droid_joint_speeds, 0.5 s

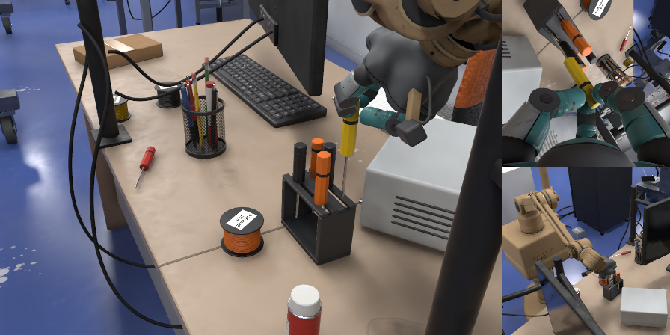R joints 7 67 111 36 109 -122, 719 35 232, -25 60 -76, -42 64 64, 12, tips 0 -13 115, 17 10 119, -15 9 121. Torso joints 130. Camera 415 -420 468, 29 81 -52, 94 -34 -1

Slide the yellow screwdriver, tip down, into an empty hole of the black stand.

[0.00, 0.02, 0.03, 0.01, 0.01, -0.02, 1.00, 0.000, 0.000, 0.000, 0.000, 0.000, 0.000, 0.000, 0.000, 0.000, 0.000]
